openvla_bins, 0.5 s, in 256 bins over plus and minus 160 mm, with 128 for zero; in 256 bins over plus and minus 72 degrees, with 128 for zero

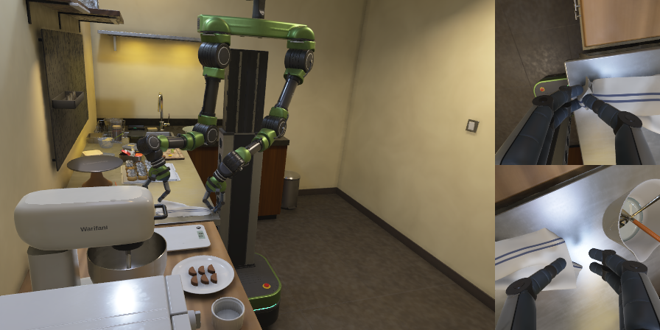R -407 141 1509, -27 93 24, -96 -26 -7, 33, tips 0 -26 145, 12 25 147, -12 25 147. L -144 195 1544, -7 95 31, -99 -4 -9, 0, tips 0 15 143, 12 0 147, -12 1 146. Camera 1606, 7 -95 -31

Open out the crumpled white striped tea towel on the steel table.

107 139 167 134 136 128 68 128 128 128 128 128 128 128 128 128 128 128 128 128 128 128 0 128 128 128 128 128 128 128 128 128
